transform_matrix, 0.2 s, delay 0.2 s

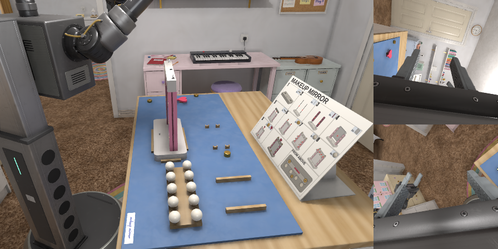R 441 -112 1250, 53 45 -72, 7 -87 -49, 110. L 503 113 1101, 63 -78 -1, 1 0 100, 56. Base. Camera -654 -899 1386, 81 33 -48, 38 -93 0
right matrix: 0.847 0.065 0.528 0.441 -0.214 -0.866 0.451 -0.112 0.487 -0.495 -0.720 1.250; gripper: 0.110
left matrix: 0.775 0.007 0.632 0.503 0.632 -0.001 -0.775 0.113 -0.005 1.000 -0.005 1.101; gripper: 0.056
base: 0.000 0.000 0.000

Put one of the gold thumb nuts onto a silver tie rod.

right matrix: 0.846 0.065 0.528 0.441 -0.215 -0.866 0.451 -0.112 0.487 -0.496 -0.719 1.250
left matrix: 0.775 0.007 0.632 0.503 0.632 -0.004 -0.775 0.112 -0.003 1.000 -0.007 1.101
base: 0.001 0.000 -0.182
